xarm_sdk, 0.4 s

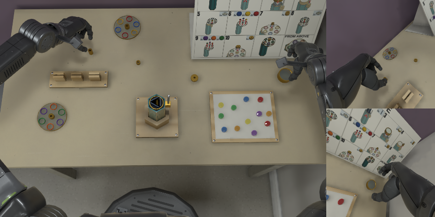R 677 -299 130, -1 0 -100, 100 9 -1, 68, tips 15 5 124, 24 88 126, 6 88 125, -10 40 66, -22 39 60. L 600 353 112, 0 -21 -98, -100 9 -2, 17, tips 15 -24 124, 15 -69 125, 6 -44 74, -10 -40 66, -21 -39 59. Base. Camera 139 -16 1091, 30 7 -95, 25 -97 1
right.set_servo_cartesian([676.9, -299.4, 130.4, -179.6, 0.2, 95.4])
right.set_gripper_position(599)
right.move_thumb(15.2, 5.4, 124.5)
right.move_index(23.7, 88.3, 125.6)
right.move_middle(5.9, 87.9, 125.3)
right.move_ring(-9.9, 40.3, 65.9)
right.move_little(-21.5, 39.4, 59.6)
left.set_servo_cartesian([600.2, 353.4, 112.0, -178.8, -12.0, -95.2])
left.set_gripper_position(149)
left.move_thumb(15.2, -24.2, 124.5)
left.move_index(15.1, -68.6, 125.0)
left.move_middle(6.4, -43.5, 74.2)
left.move_ring(-9.5, -39.9, 66.1)
left.move_little(-21.4, -39.1, 59.3)
base.move(0.0, 0.0, 0.0)

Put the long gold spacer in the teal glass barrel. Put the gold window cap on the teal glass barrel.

right.set_servo_cartesian([698.9, -312.7, 81.0, -180.0, 0.2, 95.4])
right.set_gripper_position(601)
right.move_thumb(15.3, 5.1, 124.5)
right.move_index(23.6, 88.4, 125.6)
right.move_middle(5.9, 88.1, 125.3)
right.move_ring(-9.9, 40.3, 65.2)
right.move_little(-21.4, 39.4, 59.7)
left.set_servo_cartesian([613.6, 369.5, 70.1, -178.2, -11.8, -94.2])
left.move_thumb(15.3, -24.1, 124.5)
left.move_index(14.9, -68.8, 125.0)
left.move_middle(6.4, -43.4, 73.6)
left.move_ring(-9.5, -39.9, 66.2)
left.move_little(-21.3, -39.1, 59.3)
base.move(0.1, 0.0, 0.0)
